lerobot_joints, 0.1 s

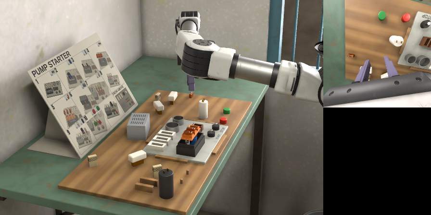R joints -23 99 91 86 80 90 83, 772 -203 106, -1 -1 -100, -55 83 0, 40. Torso joints 587. Camera -35 1311 791, 48 -78 -41, -86 -51 -3
{"j1.pos": -22.6, "j2.pos": 99.3, "j3.pos": 90.9, "j4.pos": 86.0, "j5.pos": 79.8, "j6.pos": 89.8, "j7.pos": 83.3, "grip.pos": 36, "t1.pos": 587.2}

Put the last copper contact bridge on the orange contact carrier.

{"j1.pos": -13.1, "j2.pos": 96.7, "j3.pos": 92.4, "j4.pos": 74.3, "j5.pos": 82.0, "j6.pos": 89.1, "j7.pos": 98.5, "grip.pos": 36, "t1.pos": 587.2}
